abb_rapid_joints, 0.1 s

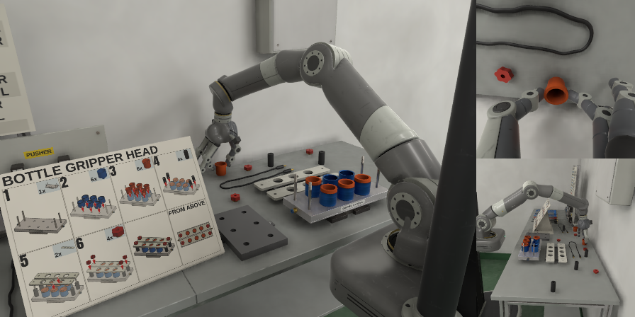R joints 7 48 21 65 -38 70 -95, 799 55 48, 19 0 -98, 0 100 0, 39, tips 0 -32 176, 30 104 172, 0 31 177, -30 107 171. Torso joints 680. Base. Camera -268 625 524, 80 -48 -36, -53 -85 -4
MoveAbsJ [6.7,47.9,20.8,64.8,-38.4,69.6,-94.7], vmax, fine, tool0;
g_MoveTo 39.0;
Set_thumb [0.0,-31.6,175.5];
Set_index [30.3,103.7,171.7];
Set_middle [0.0,30.7,177.3];
Set_ring [-30.3,106.8,170.9];
Set_torso [680.3];
Set_base [0.0,0.0,0.0];

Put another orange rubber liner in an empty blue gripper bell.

MoveAbsJ [7.0,46.2,20.8,65.9,-38.2,70.3,-94.6], vmax, fine, tool0;
g_MoveTo 24.4;
Set_thumb [0.0,-22.6,172.7];
Set_index [30.3,95.7,175.7];
Set_middle [0.0,16.1,173.0];
Set_ring [-30.3,104.8,171.9];
